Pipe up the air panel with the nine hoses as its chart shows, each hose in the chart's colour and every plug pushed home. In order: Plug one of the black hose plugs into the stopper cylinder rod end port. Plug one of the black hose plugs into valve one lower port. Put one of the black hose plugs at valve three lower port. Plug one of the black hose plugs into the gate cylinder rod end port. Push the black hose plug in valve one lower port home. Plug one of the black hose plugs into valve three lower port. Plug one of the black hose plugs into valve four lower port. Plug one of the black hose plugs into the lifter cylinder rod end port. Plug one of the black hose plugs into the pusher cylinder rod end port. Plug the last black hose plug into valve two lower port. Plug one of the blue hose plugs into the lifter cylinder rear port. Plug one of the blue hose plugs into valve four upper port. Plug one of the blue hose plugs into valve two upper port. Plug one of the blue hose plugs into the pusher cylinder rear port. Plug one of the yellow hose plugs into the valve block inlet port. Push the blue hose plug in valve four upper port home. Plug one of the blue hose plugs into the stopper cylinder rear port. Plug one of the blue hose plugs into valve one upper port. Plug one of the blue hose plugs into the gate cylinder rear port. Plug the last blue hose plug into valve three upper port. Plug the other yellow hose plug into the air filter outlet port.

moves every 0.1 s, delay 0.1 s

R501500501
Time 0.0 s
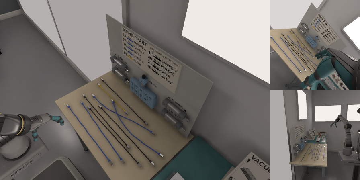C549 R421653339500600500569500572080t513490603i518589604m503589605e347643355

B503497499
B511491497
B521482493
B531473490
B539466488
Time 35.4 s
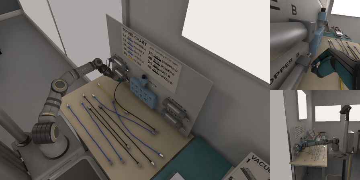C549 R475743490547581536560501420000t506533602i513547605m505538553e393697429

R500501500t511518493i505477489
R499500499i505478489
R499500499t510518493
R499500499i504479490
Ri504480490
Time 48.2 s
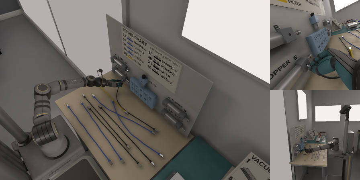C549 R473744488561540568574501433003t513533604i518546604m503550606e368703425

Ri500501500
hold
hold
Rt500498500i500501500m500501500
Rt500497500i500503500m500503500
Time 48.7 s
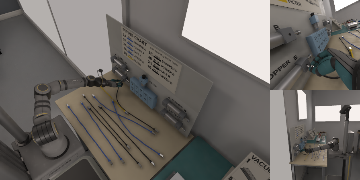C549 R473744488561540568574501433006t513531604i518547604m503552606e368703426

hold
Rt500497500
Rt500497500i500503501
Rt500497500i500503501m500500499
Rt500495500i500505501m500501499
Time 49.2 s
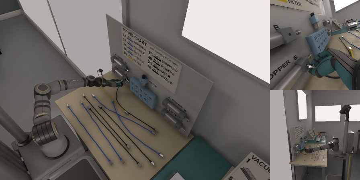C549 R473744488561540568574501433013t513527604i518551604m503555606e368703426

Ri500505501m500502500
hold
hold
Rt500497501i500503500m500502500
hold
hold
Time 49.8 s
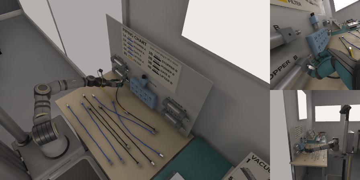C549 R473744488561540568574501433022t512522604i518557605m503557606e368703426

hold
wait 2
R501500499499501501500
R501501500498501502500
R502502500496502504500
R502502500495502505500
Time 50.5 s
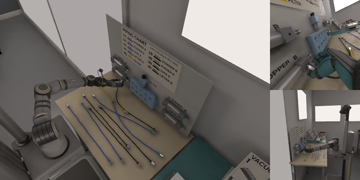C549 R474745488561542567574501432026t512520605i518559605m503558605e368703426

R502501500495502505500
R501501500495501504500e510487501
hold
hold
hold
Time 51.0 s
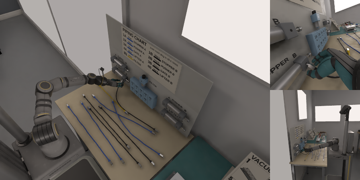C549 R474746488560549563572500431026t512520605i518559605m503558605e372698426

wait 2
R501500500t500501500i500499500
Rt500502500i500498500m500498500
R502501500501500499500
Rt500502500i500498500
R502501500501500498500
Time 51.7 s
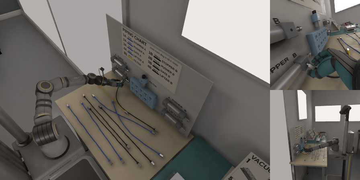C549 R474746488560548563572500431023t512522605i518557605m503557605e372698426

R501501499
R501501499501500499500
hold
hold
hold
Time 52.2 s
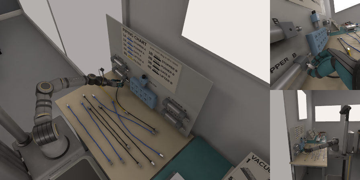C549 R474746488561547564572500431021t513522605i518556605m503557605e372700426

Rt500504500i500497500m500497500
Rt500506500i500495500m500495500
Ri500495500m500495500
Rt500506500i500495500m500495500
Rt500502500i500495500m500495500
Rm500499500
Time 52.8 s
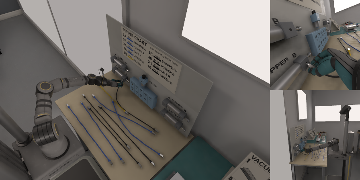C549 R474746488561547564572500431011t512527605i518551606m503552606e372700426

Rt501511496i500494498m500497498
Rt502521492i499490495m501495497
Rt503527488i499485493m501492496
Rt503525489
Rm500491496
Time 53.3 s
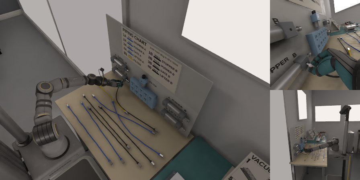C549 R474746489561547564572500431008t513529604i517550605m504551605e372700426

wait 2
R500499499500500501500
R500499499499500503500
R500498498498500505500
R499498498497500508500
R499497497496500511500
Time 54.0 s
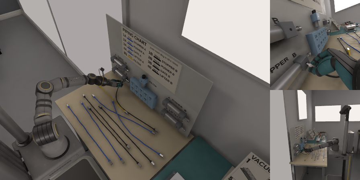C549 R474746488560549564572501431008t513530604i517550605m503551605e372698426

R498497497495500513500
R499495498495500515500
R499495499495499516500
R500495499495499517500
R500494500494499517500e525476495
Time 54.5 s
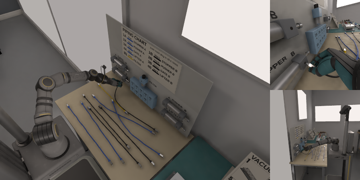C549 R473745487550562560571509431008t513530604i517550605m503551605e379687425

R501494500494500517500
R501494500494500517500e524487497
R502495500494499518500e523492498
R502495499494499518500
R502494500495499517500e523500500
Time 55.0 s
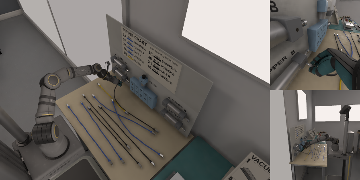C549 R472744487532578553568520430008t513530604i517550605m503551605e390679424

R502495500495500517500
R502496500495500515500e522507501
R502496500496500514500
R502497499497499510500
R502497499498499507500e510507502
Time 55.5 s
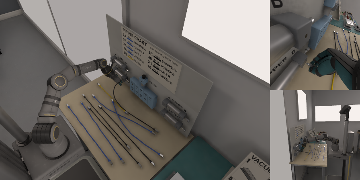C549 R472743488516586548563529428008t513530604i517550605m503551605e397680424

hold
R500499500499500502500
R500499500
hold
hold
